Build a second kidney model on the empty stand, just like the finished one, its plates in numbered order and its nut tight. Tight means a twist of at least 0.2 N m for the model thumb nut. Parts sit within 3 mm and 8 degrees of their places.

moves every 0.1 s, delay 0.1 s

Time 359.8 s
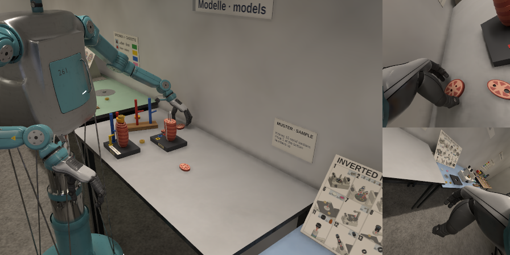C524 R423644446501600500597499475065t515507625i521587626m504587625e328585437 L485681671501600500406501533059t516489625i521415626m504416625e404594666

L500507500
L500505499
L500503500
L500502501
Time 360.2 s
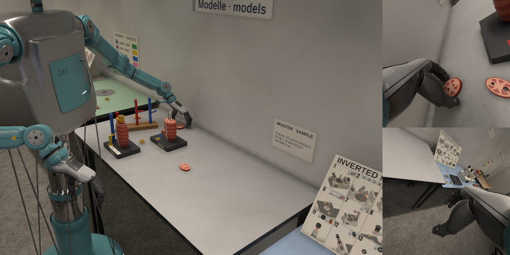C524 R423644446501600500597499475065t515507625i521587626m504587625e328585437 L485684671501600500406501534059t515490625i521416626m504416625e406596663

L500502500
L500501500
Lt499500500
hold
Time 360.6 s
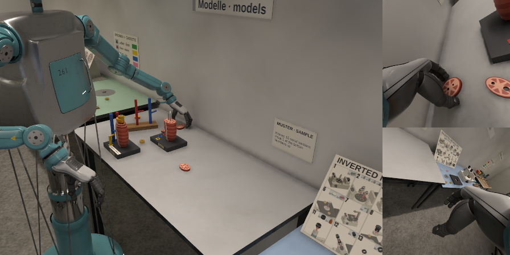C524 R423644446501600500597499475065t515507625i521587626m504587625e328585437 L485684671501600500406501533059t515490625i521416626m504416625e407596663

hold
Lt499496500i500504500m500505500
hold
Lm500505500
Lt500496500i500505500m500505500
Lt500496500m500505500
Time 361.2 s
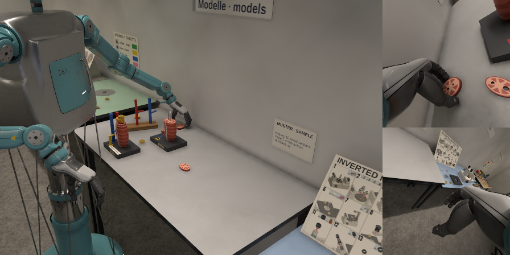C524 R423644446501600500597499475065t515507625i521587626m504587625e328585437 L485684671501600500406501533053t515489625i521420626m504422625e407596663

Lt500496500i500506500m500505500
Lt500495500i500507500m500505500
Li500507500m500505500
Lt500500499i500502500m500505500
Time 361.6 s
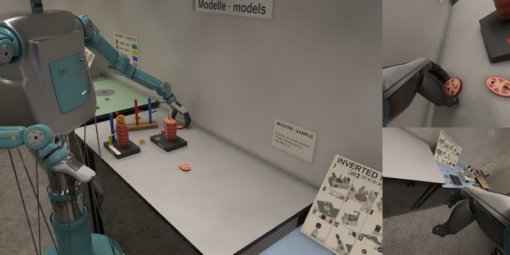C524 R423644446501600500597499475065t515507625i521587626m504587625e328585437 L485684671501600500406501533045t515487625i521427626m504428626e407596663

Lt500496499i500504499m500501499
Lt500490499i500506498m500501499
Lt501484499i499509498m500502499
Lm500503499
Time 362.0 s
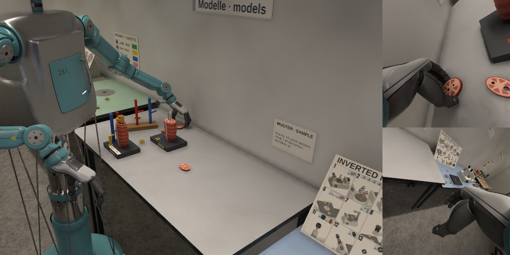C524 R423644446501600500597499475065t515507625i521587626m504587625e328585437 L485684671501600500406501533043t515487624i521429625m504429625e406596663

Lt501484498i499510498m500505499
Lt501485498
hold
hold
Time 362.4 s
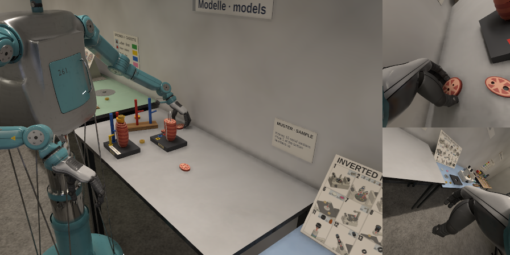C524 R423644446501600500597499475065t515507625i521587626m504587625e328585437 L485684671501600500406501533042t515486624i521429626m504429625e406596663

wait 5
L500500499
L501499499
L501498500
L500497501
L500496501
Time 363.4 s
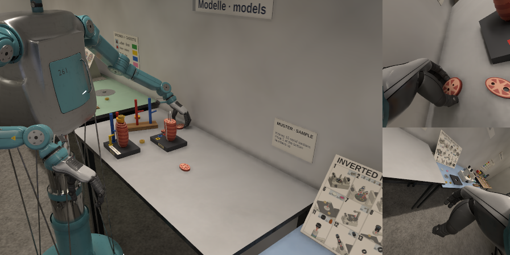C524 R423644446501600500597499475065t515507625i521587626m504587625e328585437 L485683671501600500406501534042t515486624i521429626m504429625e406596664

L500493500
L500492500
L499495500
hold
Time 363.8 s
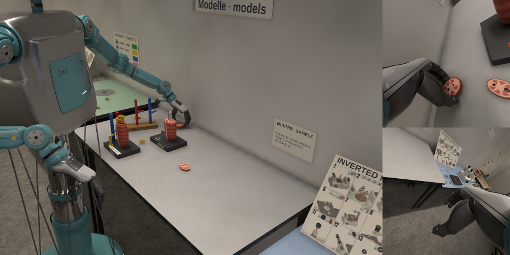C524 R423644446501600500597499475065t515507625i521587626m504587625e328585437 L485681671501600500406501533042t515486624i521429626m504429625e404594666

hold
hold
L501493500
L500485499500501500500
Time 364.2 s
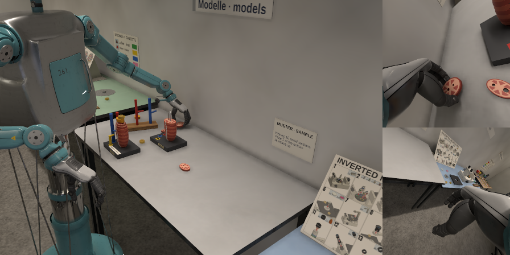C524 R423644446501600500597499475065t515507625i521587626m504587625e328585437 L485680671501600500406501533042t515486624i521429626m504429625e404594667

L499477499500502500500
L499470499
L500464499499502500500
L499461498499504500500
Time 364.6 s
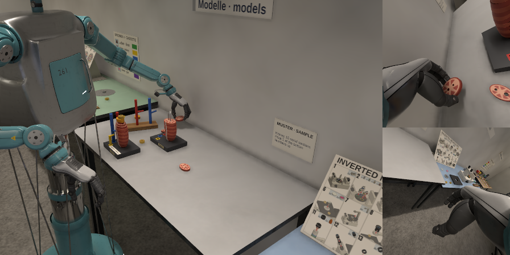C524 R423644446501600500597499475065t515507625i521587626m504587625e328585437 L484667671501600500407501536042t515486624i521429626m504429625e400585675

L498460495500507500500e495467520
L496462490500510500500e497467517
L494470486500514500500
L493478485500516500500
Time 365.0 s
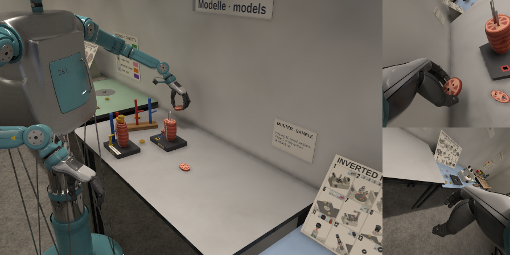C524 R423644446501600500597499475065t515507625i521587626m504587625e328585437 L483652667502600500413501549042t515486624i521429626m504429625e398572682

L493484485499517501500
L493487485499517501500
L494488484500517500500
L494488484500516500500
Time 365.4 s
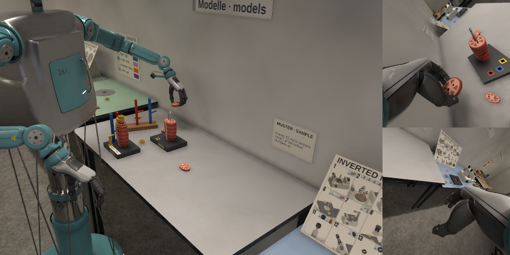C524 R423644446501600500597499475065t515507625i521587626m504587625e328585437 L480646660501600500427501569042t515486624i521429626m504429625e398570683

L494487484500516500500
L493487485500517500500
L493487485500517501500
L493487485500516501500
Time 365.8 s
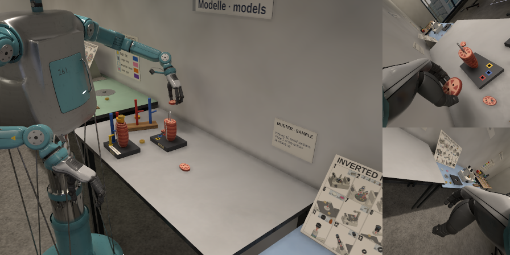C524 R423644446501600500597499475065t515507625i521587626m504587625e328585437 L477640654501600500446501584042t515486624i521429626m504429625e400569683

L493487485500516500500
L493487484500517500500
L493487484500517500500
L493487484500517501500
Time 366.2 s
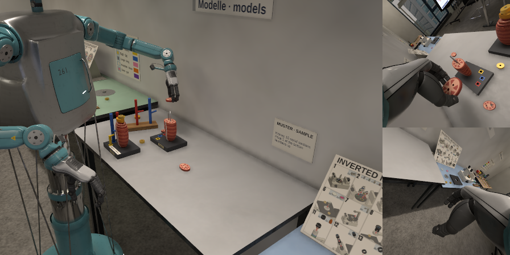C524 R423644446501600500597499475065t515507625i521587626m504587625e328585437 L474635647501600500469500595042t515486624i521429626m504429625e402569683

L494489484500516501500
L496492484500516500500
L497495484499517500500
L498496485499517500500
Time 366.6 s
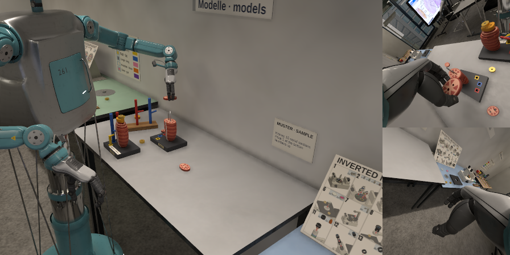C524 R423644446501600500597499475065t515507625i521587626m504587625e328585438 L472631640501600500493500600042t515486624i521429626m504429625e406571680

L499498486500516500500
L499499486500516501500
L500500485500516501500
L500500485500517500500t500485498i500510498
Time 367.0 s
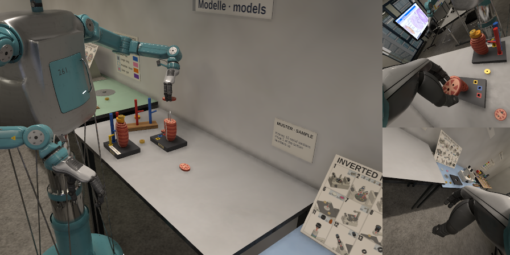C524 R423644446501600500597499475065t515507625i521587626m504587625e328585438 L471630634500600499517501599042t515486624i521429626m504429625e412576675

L500500486500517500500
L499500486500516500500
L499499486500516500500
L499499485500516500500
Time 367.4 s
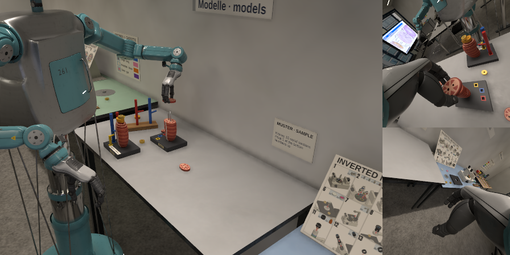C524 R423644446501600500597499475065t515507625i521587626m504587625e328585437 L471630628500600499540501591042t514486624i521429626m504429625e418580670

L500499485500516500500
L500499485500516500500
L500499486500516500500
L499500487500515500500
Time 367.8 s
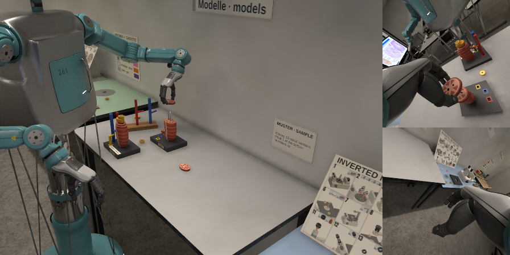C524 R423644446501600500597499475065t515507625i521587626m504587625e328585438 L471630622500600499561501579042t514486624i521429626m504429625e424582663

L499500488500513500500
L500500489500512500500e511497491
L500499491500511500500e511495493
L500499491500509500500e510496494
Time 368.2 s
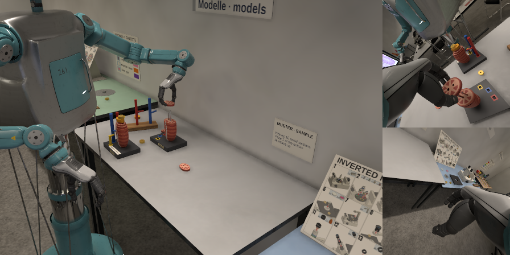C524 R423644446501600500597499475065t515507625i521587626m504587625e328585438 L471630617500600499575501567042t514486624i521429626m504429625e428581659

L500499492500508500500e508497495
L500499494500507500500e507496496
L499500496500506500500e505496497
L499500496500505500500e504496497
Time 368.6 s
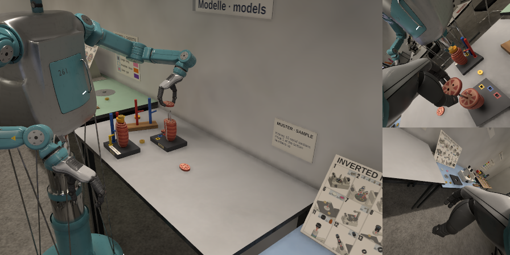C524 R423644446501600500597499475065t515507625i521587626m504587625e328585437 L471630614500600499581501558042t514486624i521429626m504429625e431580657

L500500497500503500500
L501500498500502500500
hold
hold
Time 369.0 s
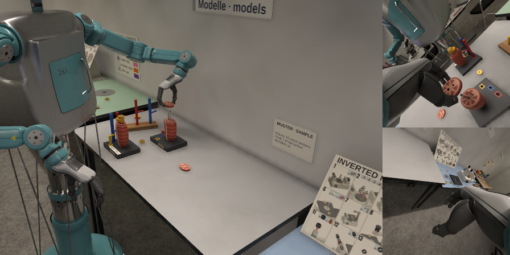C524 R423644446501600500597499475065t515507625i521587626m504587625e328585437 L471630613500600499583501555042t514486624i521429626m504429625e432579656

hold
L500503503
L501506506t502485498
L502509507500499500500
L503510507
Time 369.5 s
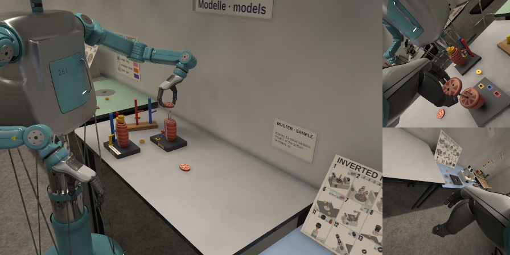C524 R423644446501600500597499475065t515507625i521587626m504587625e328585437 L471631615500600499583501555042t515486624i521429626m504429625e432580656

L502510505
L501509504
L501507502
L501505501
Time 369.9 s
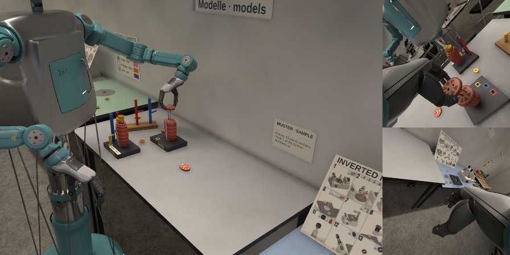C524 R423644446501600500597499475065t515507625i521587626m504587625e328585437 L472635617500600499583501556042t515486624i521429626m504429625e432581656

L500503500
hold
hold
L500500500
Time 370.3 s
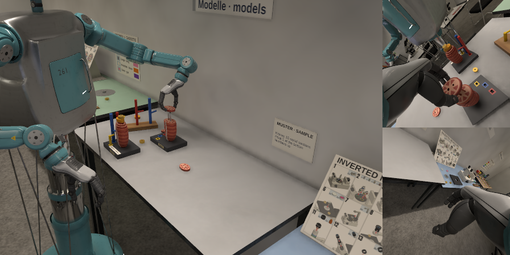C524 R423644446501600500597499475065t515507625i521587626m504587625e328585437 L472637617500600499583501556042t515486624i521429626m504429625e432581656

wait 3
L500501500499499501500
L500502500
L500502500
L501502500
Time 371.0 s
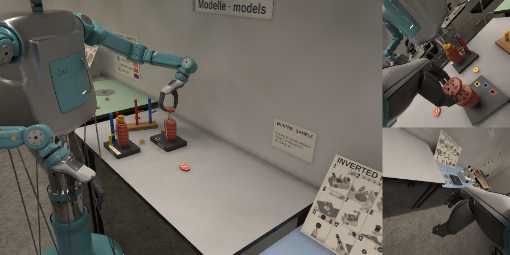C524 R423644446501600500597499475065t515507625i521587626m504587625e328585437 L472637617499600498582502557042t515486624i521429626m504429625e432581655

L501502500
hold
L500501500
L500502500
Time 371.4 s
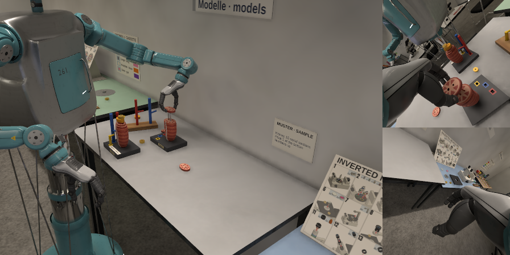C524 R423644446501600500597499475065t515507625i521587626m504587625e328585437 L472638617499600498582502557042t515486624i521429626m504429625e432581655

hold
hold
hold
L500502500500501499500
L499504501
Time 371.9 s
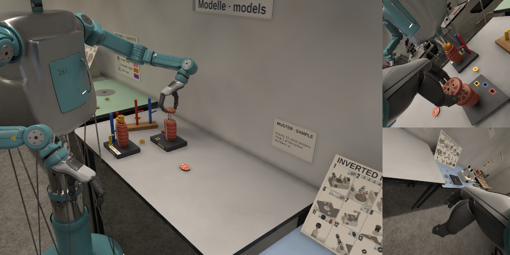C524 R423644446501600500597499475065t515507625i521587626m504587625e328585437 L472638617499600498582502557042t515486624i521429626m504429625e432582655

L499505501
L500505500
L500505499
hold
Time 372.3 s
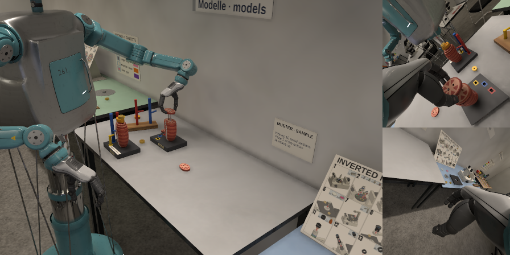C524 R423644446501600500597499475065t515507625i521587626m504587625e328585437 L472640617500600498583501556042t515486624i521429626m504429625e431582655

L500502500
hold
hold
hold
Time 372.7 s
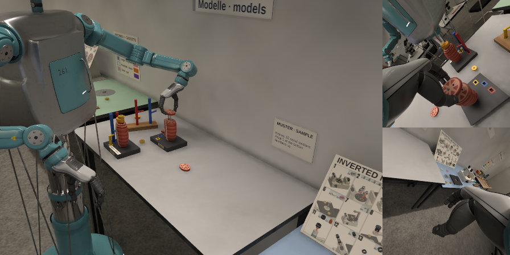C524 R423644446501600500597499475065t515507625i521587626m504587625e328585437 L472641617500600498583501556042t515486624i521429626m504429625e431582654

hold
L500501501
hold
L500501500
L500502500
hold
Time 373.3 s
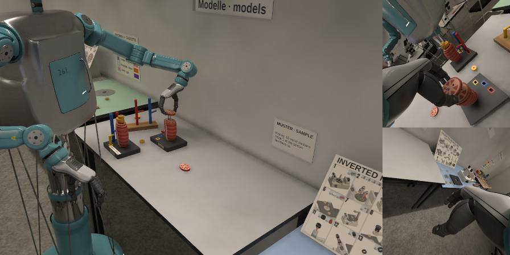C524 R423644446501600500597499475065t515507625i521587626m504587625e328585437 L472642617500600498583501556042t515486624i521429626m504429625e431583654

L499502500
hold
L500501500
L500501501
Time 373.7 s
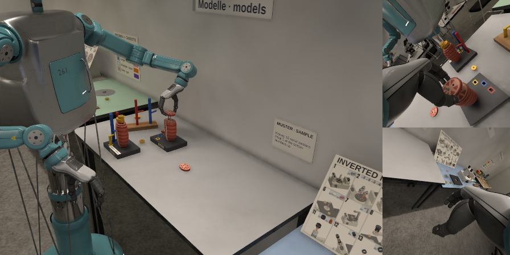C524 R423644446501600500597499475065t515507625i521587626m504587625e328585437 L472642617500600498583501556042t515486624i521429626m504429625e431583654

hold
L500501500
hold
hold
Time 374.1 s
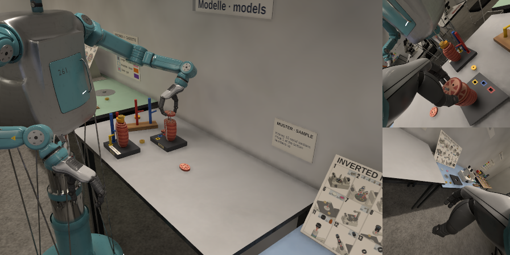C524 R423644446501600500597499475065t515507625i521587626m504587625e328585437 L472643617500600498583501556042t515486624i521429626m504429625e431583654

L500502500
L500505500
L500509500
L500512500
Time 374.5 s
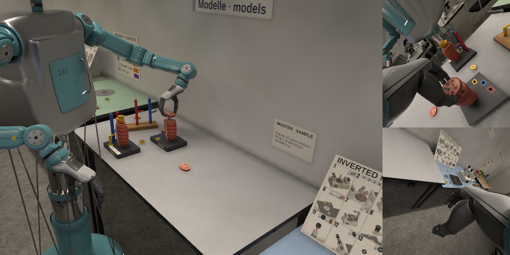C524 R423644446501600500597499475065t515507625i521587626m504587625e328585437 L472645617500600498583501556042t515486624i521429626m504429625e431584653

L500513500
L499512500
L499510500
L500507500
